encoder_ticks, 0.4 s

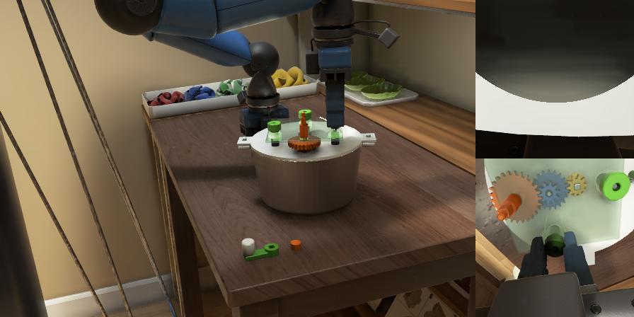R joints -10 10 85 0 -95 -148, 494 -141 169, 0 0 -100, 37 93 0, 23. L joints -22 10 56 0 -66 -68, 431 74 15, 0 -1 -100, -100 -1 0, 28. Torso joints 845. Base. Camera 129 -961 447, 21 91 -36, 96 -25 -8
1930,2164,3019,2047,962,367,23,1800,2166,2686,2052,1294,1278,28,845,0,0,2048

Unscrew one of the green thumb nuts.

1930,2164,3019,2047,963,157,38,1800,2166,2687,2052,1294,1278,28,845,0,0,2048
